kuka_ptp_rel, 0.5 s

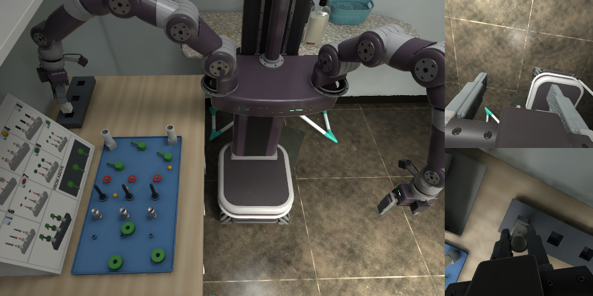R joints 89 41 9 71 13 47 -45, 115 -739 921, 16 -20 -97, -78 -62 0, 25. L joints 26 44 15 91 1 29 -27, 450 371 777, 0 0 -100, 0 -100 0, 94. Torso joints 631. Base. Camera 839 -182 1633, -59 0 -81, -1 100 1

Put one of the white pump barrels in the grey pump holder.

R: PTP_REL {A1 0.28, A2 2.31, A3 0.86, A4 -0.98, A5 0.66, A6 -2.22, A7 -0.57}
R: GRIP(19.2)
L: PTP_REL {A1 0.03, A2 0.01, A3 0.00, A4 -0.01, A5 0.03, A6 0.00, A7 -0.05}
